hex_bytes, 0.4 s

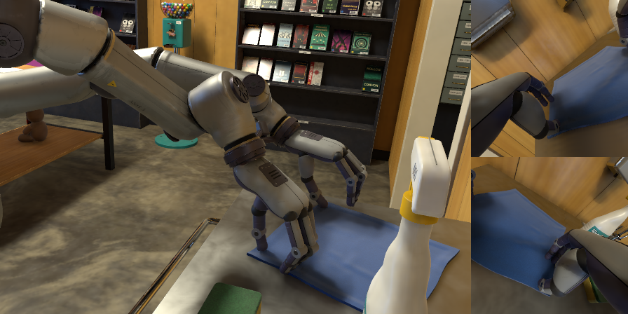R 89 370 565, 0 100 0, 78 0 -63, 43, tips 16 21 137, 25 80 138, 6 81 137, -15 82 134. L 215 360 734, 37 91 -20, -80 42 44, 40, tips 16 -25 136, 25 -81 138, 6 -82 137, -15 -82 134. Camera 1248, 2 36 93, 100 -6 0

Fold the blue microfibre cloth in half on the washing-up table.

7E17CA7DC80E7F67E295180080080080181380A8008008008008008008088357DC79B7EB7E08DB806826802800800800800800800800800800
